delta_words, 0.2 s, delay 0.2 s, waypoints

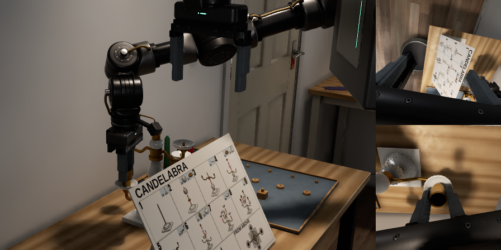R -137 529 1236, 0 100 0, -28 0 -96, 28. L 39 199 871, 0 100 0, -83 0 55, 110. Camera 1507, 1 31 95, 100 -3 0

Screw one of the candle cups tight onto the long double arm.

R away 1 tipaway 0 open 11 L away 1
